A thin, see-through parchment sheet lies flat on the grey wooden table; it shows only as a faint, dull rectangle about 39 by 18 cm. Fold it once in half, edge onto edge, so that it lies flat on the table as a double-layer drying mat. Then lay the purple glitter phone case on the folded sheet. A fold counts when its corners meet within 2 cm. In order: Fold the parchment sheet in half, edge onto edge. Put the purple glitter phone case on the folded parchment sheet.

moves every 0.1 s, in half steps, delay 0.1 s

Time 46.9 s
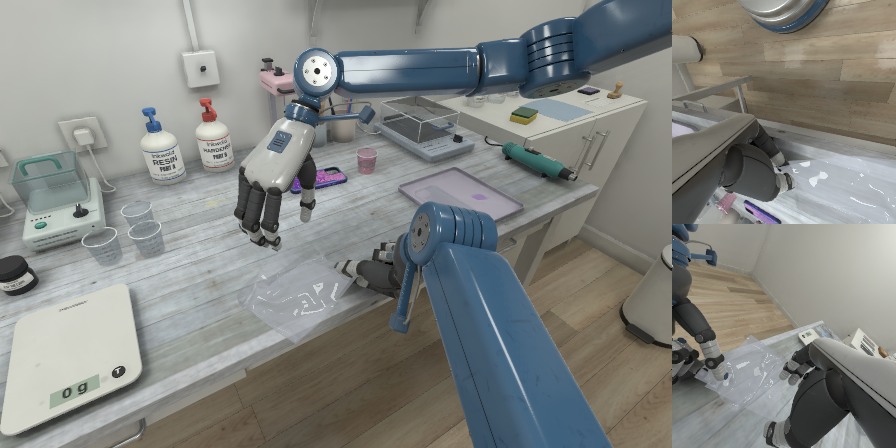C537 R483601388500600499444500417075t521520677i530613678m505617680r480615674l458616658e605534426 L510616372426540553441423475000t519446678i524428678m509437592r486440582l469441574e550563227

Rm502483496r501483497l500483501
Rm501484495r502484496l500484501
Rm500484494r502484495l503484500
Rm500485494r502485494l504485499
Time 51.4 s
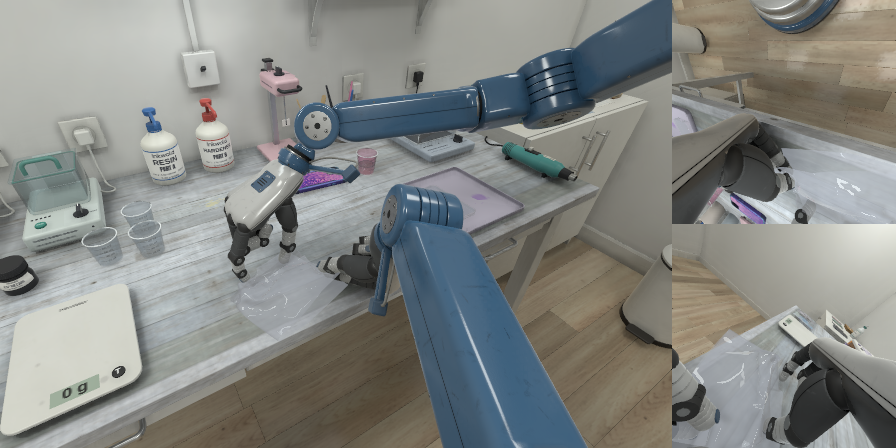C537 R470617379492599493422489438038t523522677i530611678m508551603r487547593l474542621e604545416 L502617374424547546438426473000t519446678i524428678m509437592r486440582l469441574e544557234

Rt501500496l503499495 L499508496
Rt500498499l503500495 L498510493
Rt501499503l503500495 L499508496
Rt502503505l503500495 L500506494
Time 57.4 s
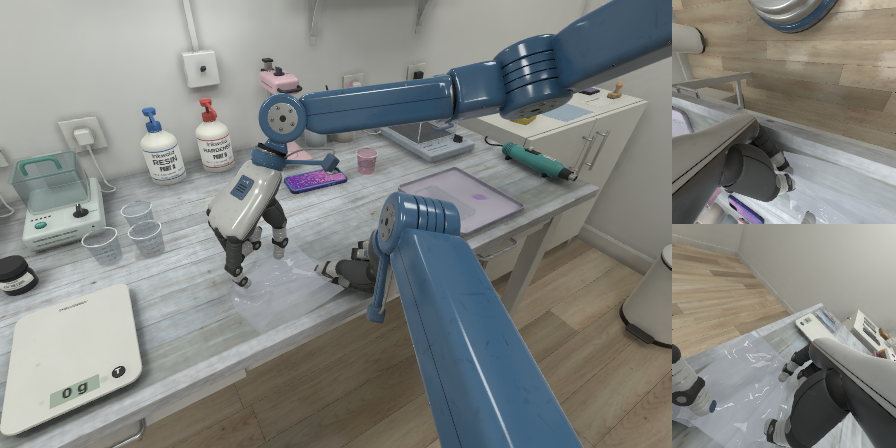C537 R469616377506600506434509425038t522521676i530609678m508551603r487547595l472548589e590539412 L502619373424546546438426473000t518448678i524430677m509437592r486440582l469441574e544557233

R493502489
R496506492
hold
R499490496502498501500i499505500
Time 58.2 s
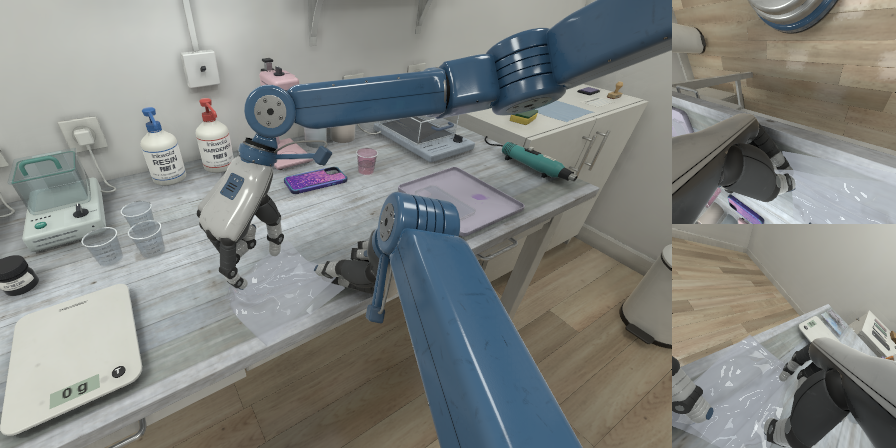C537 R468612373508599510439513421039t522521676i529612678m508551603r487547595l472548589e586537411 L501619373424546546438426473000t518448678i524430677m509437592r486440582l469441574e544557233

R522504461501482498500
R511522468501488498500
R499526478
R496526488
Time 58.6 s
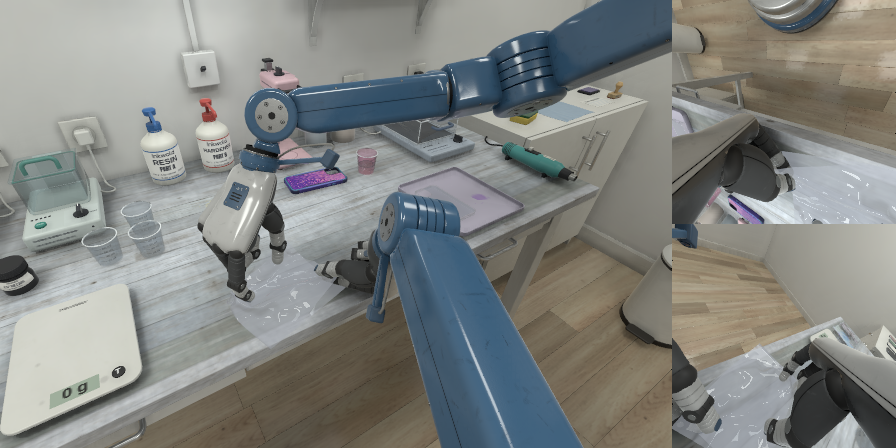C537 R471613367506599512448513415039t522521676i530612678m508551603r487547595l472548589e586537410 L501619373424546546438426473000t519448678i524430677m509437592r486440582l469441574e544557233

R498518493
R499512496i500501500
R501506498500500500500
R501490496500498500500
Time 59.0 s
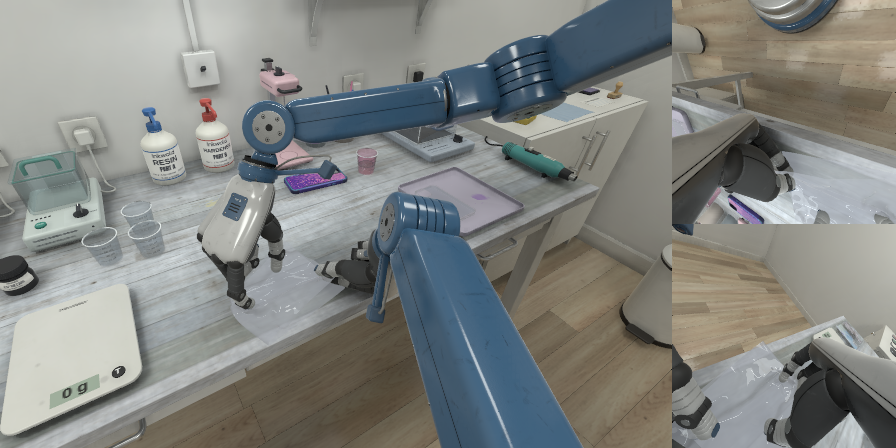C537 R471617366506599511448513415037t522521676i530608678m508551603r487547595l472548589e585539408 L501619373424546546438426473000t519448678i524430677m509437592r486440582l469441574e544557233

R504474493500492500500
R516460484500486500500
R528458474500484500500
R535478465501482498500e499492508
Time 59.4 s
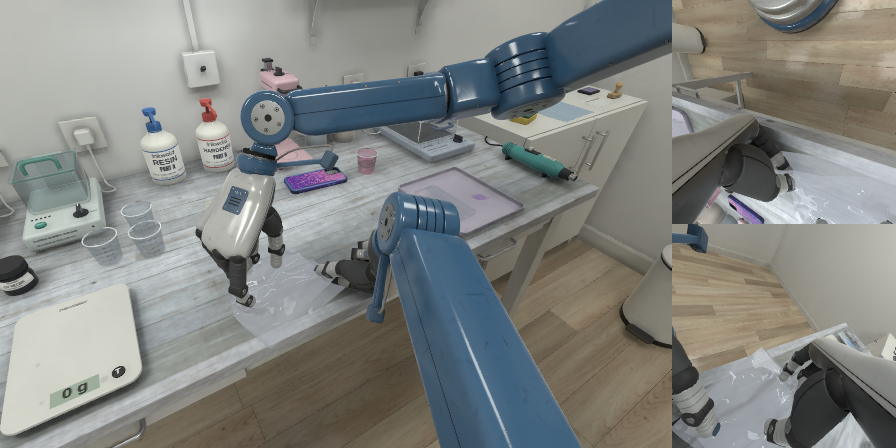C537 R473612364505599511454512412038t522521676i530611678m508551603r487547595l472548589e585538409 L501619373424546546438426473000t519448678i524430677m509437592r486440582l469441574e544557233

R533504465501482498500e497500497
R520522473501488498500
R505528479
R498528487
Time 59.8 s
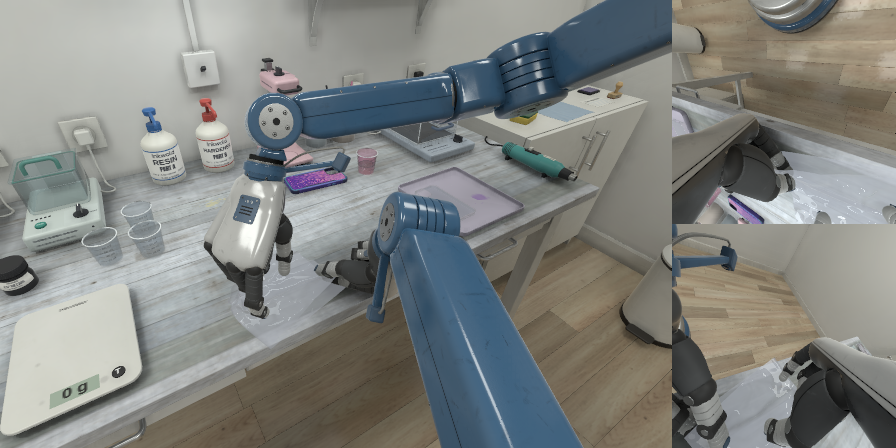C537 R477613358504599512463513408038t522521676i530611678m508551603r487547595l472548589e586538410 L501619373424546546438426473000t519448678i524430677m509437592r486440582l469441574e544557233

R498524493
R499514496
hold
R503490499i500502501
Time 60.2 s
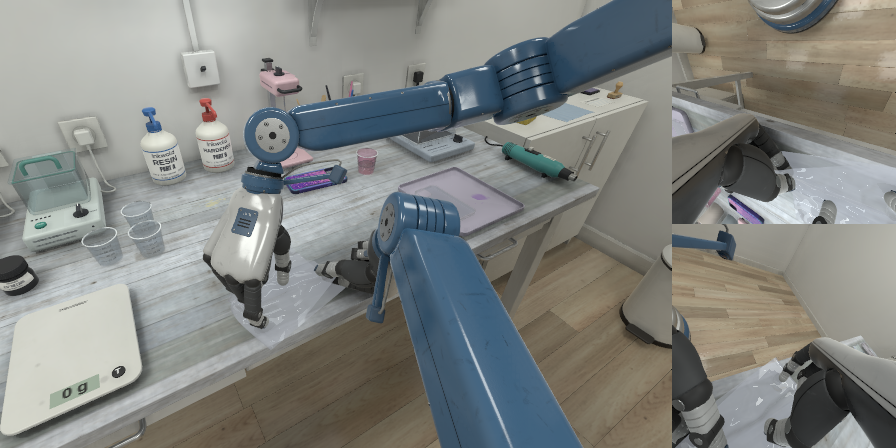C537 R477617357505599512464513408038t522521676i530610678m508551603r487547595l472548589e585539407 L501619373424546546438426473000t519448678i524430677m509437592r486440582l469441574e544557233

R502472501i500504501
R499454508500502500500i500502501
R497446520499508502500i500499500
R497450539497518503500
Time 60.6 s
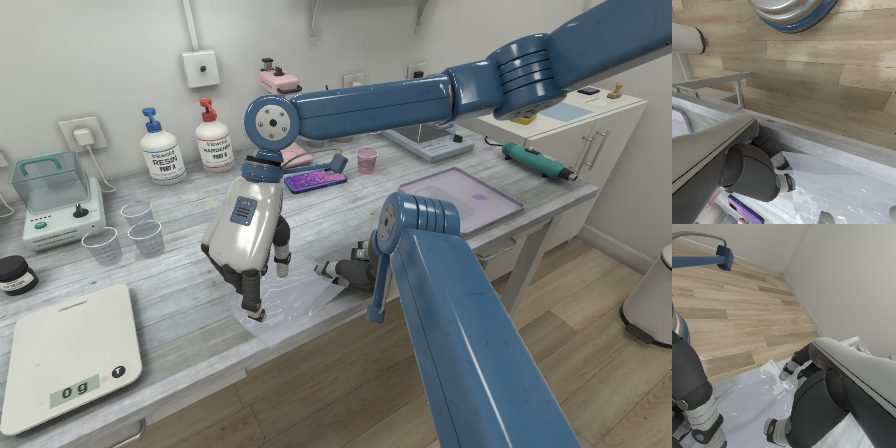C537 R477611358505599512463513408039t522521676i530613679m508551603r487547595l472548589e586538409 L501619373424546546438426473000t519448678i524430677m509437592r486440582l469441574e544557233

R496458556495528503500
R493470571494532504500
R490478581494534504500
R489486589494534504500
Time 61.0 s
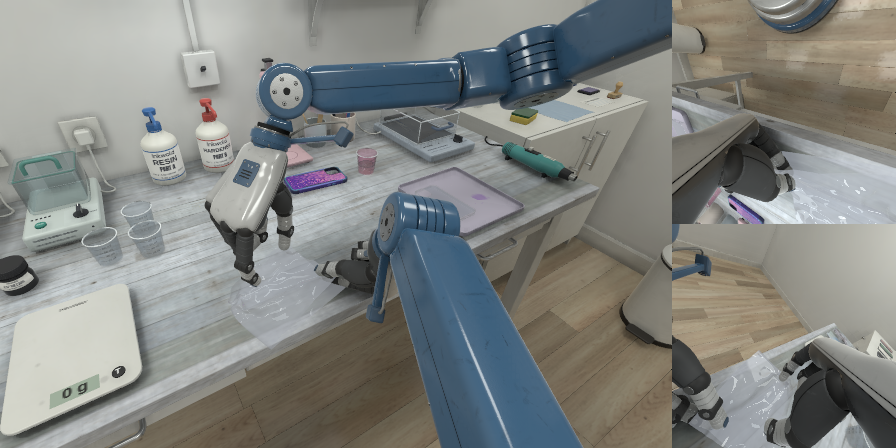C537 R475603370504600508445508417039t522521676i530611678m508551603r487547595l472548589e591536416 L501619373424546546438426473000t519448678i524430677m509437592r486440582l469441574e544557233

R484490592494534506500
R484496592494532506500
R484500585496530505500
R485504571496528505500e507494511
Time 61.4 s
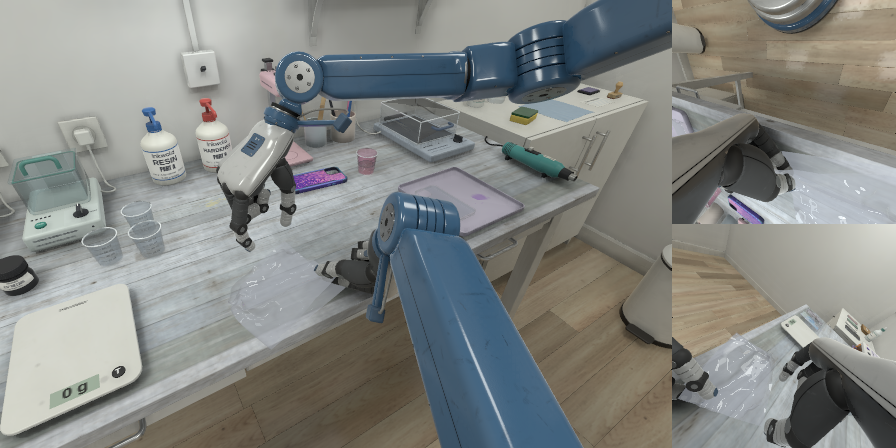C537 R472602389502600502427503432039t522521676i530611678m508551603r487547595l472548589e598535421 L501619373424546546438426473000t519448678i524430677m509437592r486440582l469441574e544557233

R485504552498522506500
R491502527
R497498508501504503500
hold
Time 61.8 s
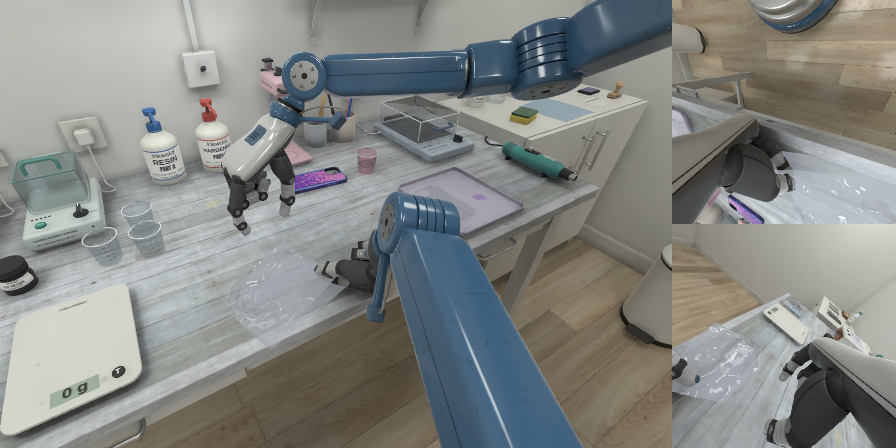C537 R469603398500600499419500442039t522521676i530611678m508551603r487547595l472548589e600534423 L501619373424546546438426473000t519448678i524430677m509437592r486440582l469441574e544557233

hold
R513492481499500504500
R524490460495500509500
R534490437489500515500
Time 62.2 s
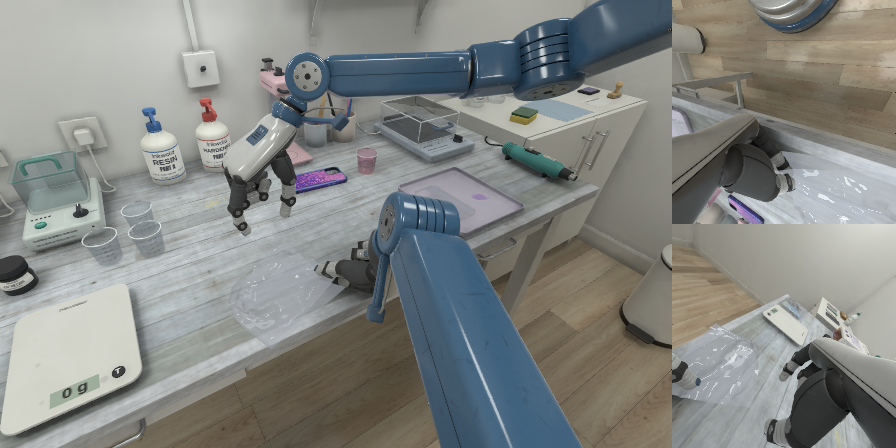C537 R470602396498600499418498442039t522521676i530611678m508551603r487547595l472548589e601535424 L501619373424546546438426473000t519448678i524430677m509437592r486440582l469441574e544557233

R536494425484500522500
R534504425483500524500
R527516431483498524500
R517530449486498516500
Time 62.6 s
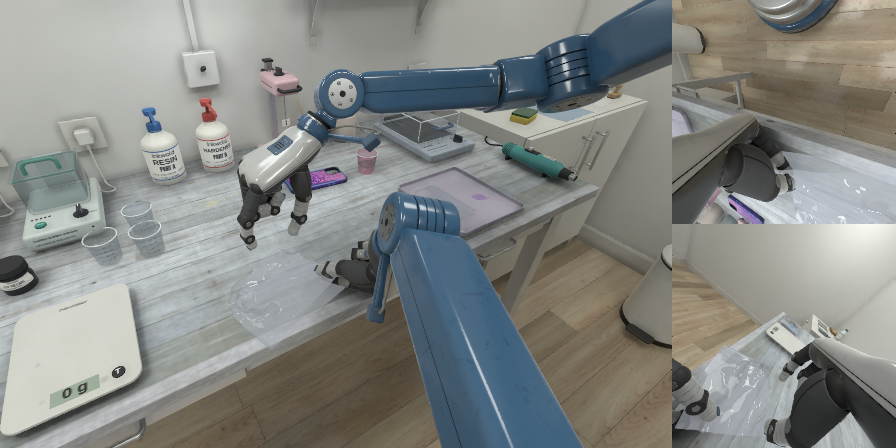C537 R476602382483598489420480443039t522521676i530611678m508551603r487547595l472548589e614541425 L501619373424546546438426473000t519448678i524430677m509437592r486440582l469441574e544557233

R509538467490500509500
R503540484
R503538492
R500530500
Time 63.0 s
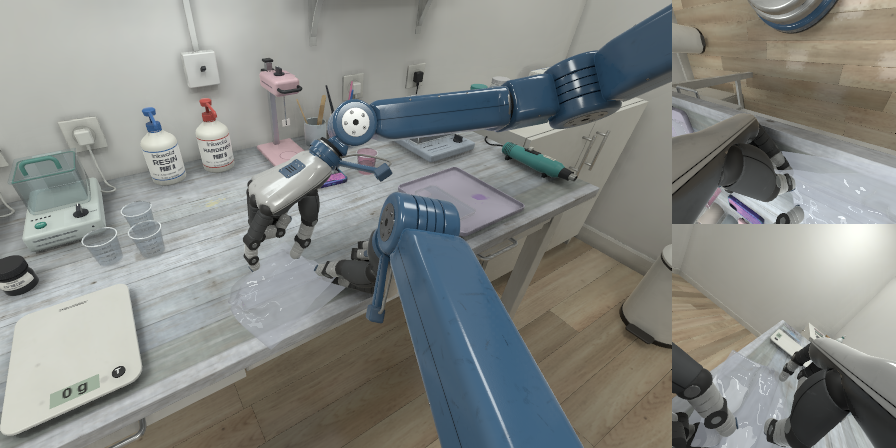C537 R477610376477596484422472444039t522521676i530611678m508551603r487547595l472548589e620547422 L501619373424546546438426473000t519448678i524430677m509437592r486440582l469441574e544557233

R499524502
R496512505
R492506510
R489500513
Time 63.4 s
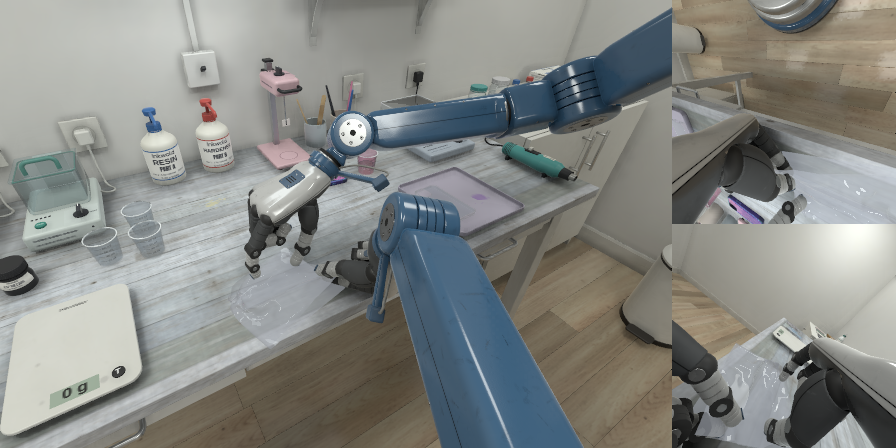C537 R476614377478596484422472444039t522521676i530611678m508551603r487547595l472548589e619549420 L501619373424546546438426473000t519448678i524430677m509437592r486440582l469441574e544557233

R489498515
R489496515
R489496515
R489498515
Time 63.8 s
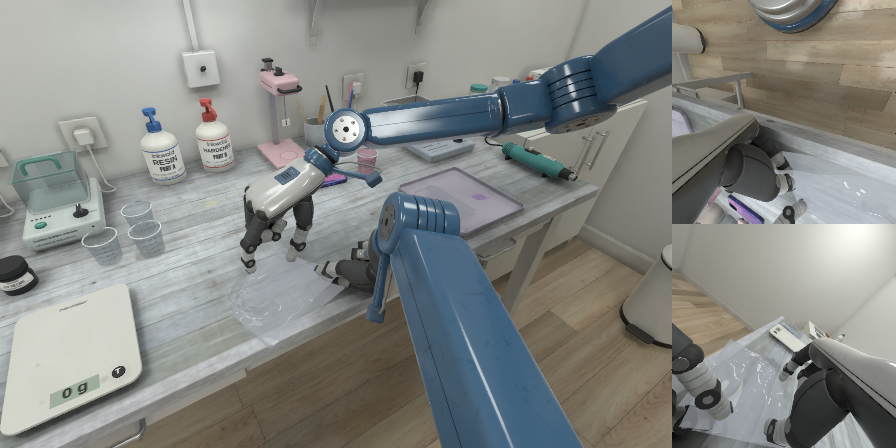C537 R474614381477596484422472444039t522521676i530611678m508551603r487547595l472548589e617548419 L501619373424546546438426473000t519448678i524430677m509437592r486440582l469441574e544557233

R489498515
R489498515
R490498516
R491498514
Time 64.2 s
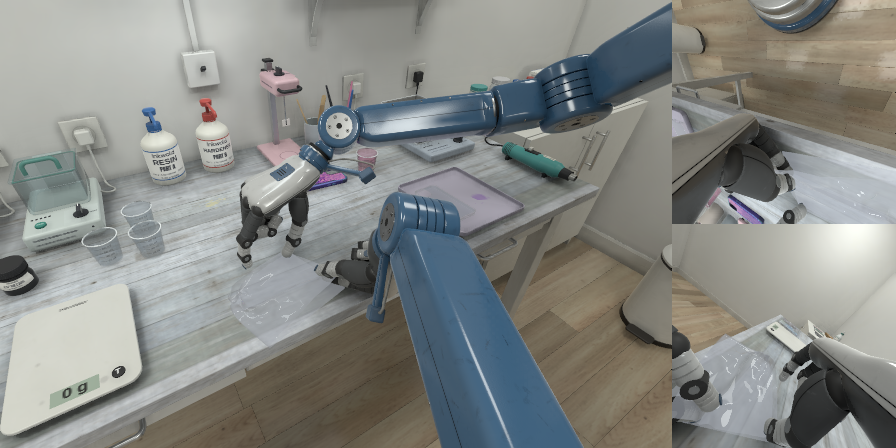C537 R471615384478596484422472444039t522521676i530611678m508551603r487547595l472548589e614548419 L501619373424546546438426473000t519448678i524430677m509437592r486440582l469441574e544557233

R494500511
R496502505t499500500
hold
R502492501t497499501
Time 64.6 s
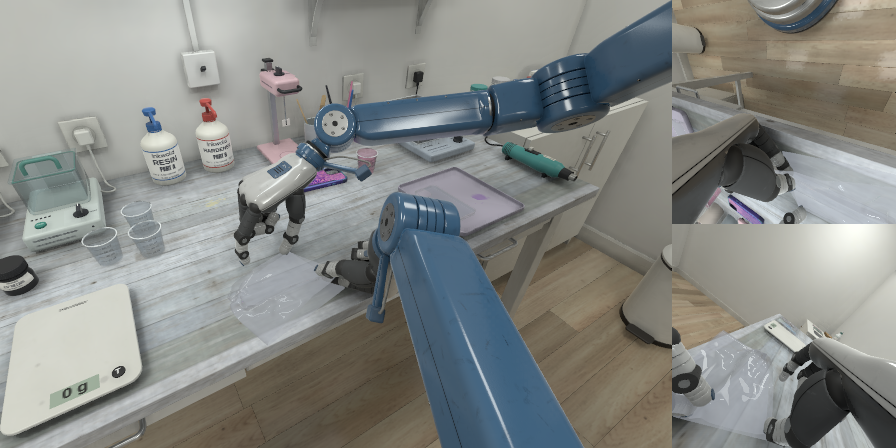C537 R470615386478596484422472445038t523522676i530611678m508551603r487547595l472548589e613548418 L501619373424546546438426473000t519448678i524430677m509437592r486440582l469441574e544557233

R501480504t496499501
R496466513504500495500
R493458521508500488500t501500500
R492454531512500483500
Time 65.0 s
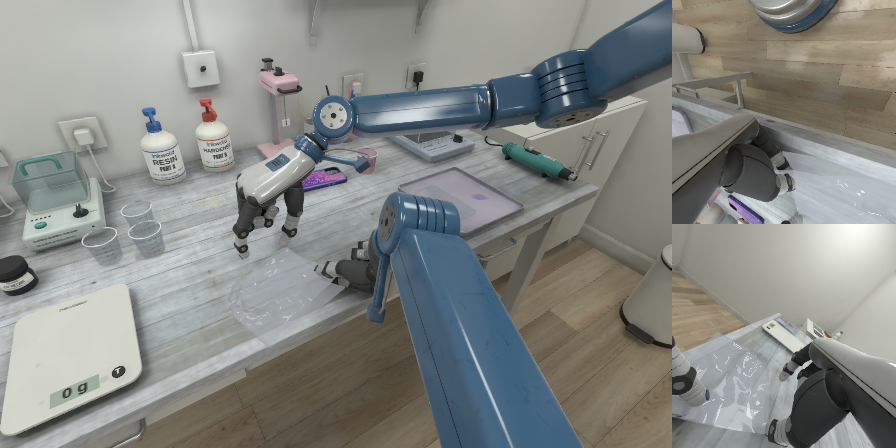C537 R469611388480597486421475444039t519521677i530611678m508551603r487547595l472548589e612546420 L501619373424546546438426473000t519448678i524430677m509437592r486440582l469441574e544557233

R494458542515500480500
R499464548515500480500
R502474543512500483500
R504486525508500490500
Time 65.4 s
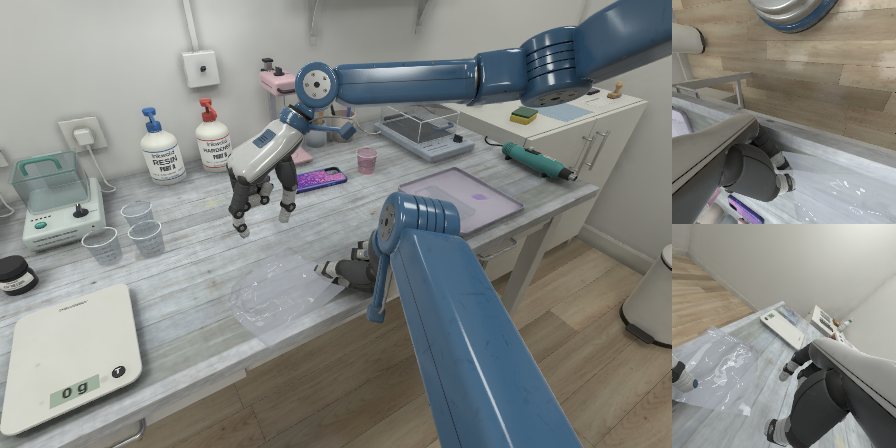C537 R469604398493600495419491442039t521521677i530611678m508551603r487547595l472548589e605538424 L501619373424546546438426473000t519448678i524430677m509437592r486440582l469441574e544557233

hold
hold
R501496498
hold
R501498498
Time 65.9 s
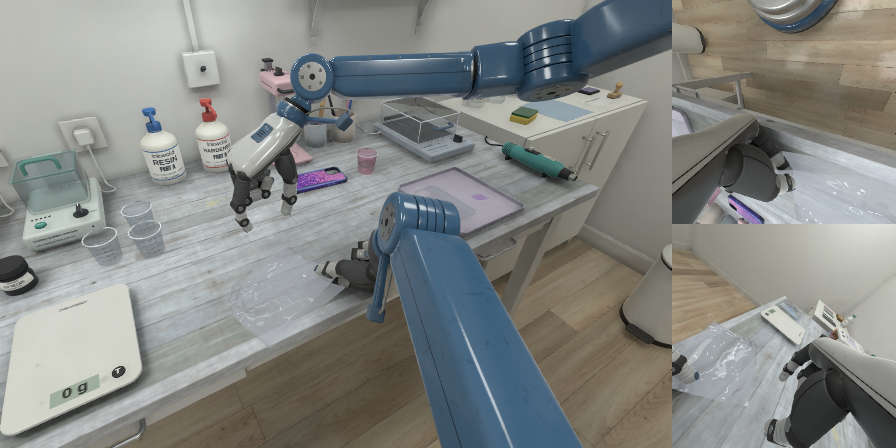C537 R469603400496600497419495442039t521521677i530611678m508551603r487547595l472548589e603535425 L501619373424546546438426473000t519448678i524430677m509437592r486440582l469441574e544557233

hold
R499498496
hold
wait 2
R511492480497500503500
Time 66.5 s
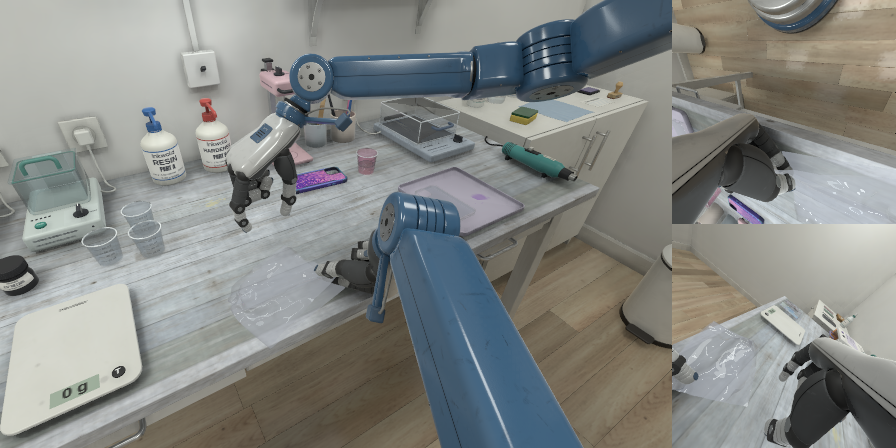C537 R469603400496600497419495442039t521521677i530611678m508551603r487547595l472548589e603535424 L501619373424546546438426473000t519448678i524430677m509437592r486440582l469441574e544557233

R520488458496500507500e521508507
R525488432492500510500
R523490419491500514500
R517496411488500517500
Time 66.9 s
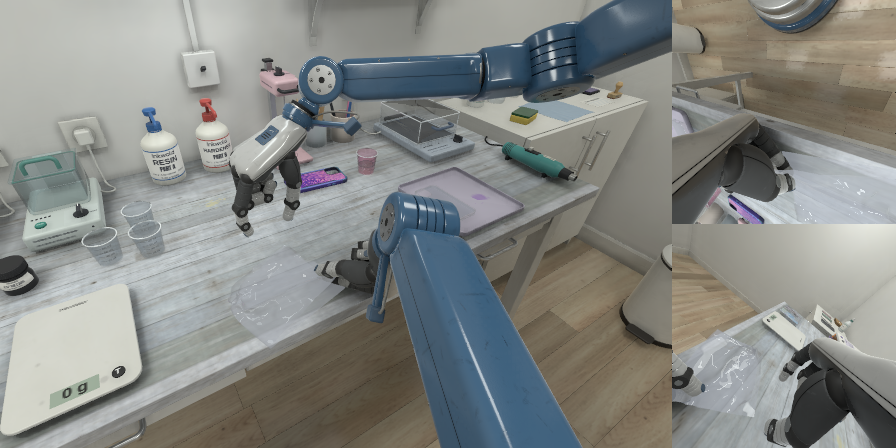C537 R472602393492600494419490442039t521521677i530611678m508551603r487547595l472548589e608537426 L501619373424546546438426473000t519448678i524430677m509437592r486440582l469441574e544558233

R511506411488498517500
R505520428490498511500
R500532451493500508500
R499538478
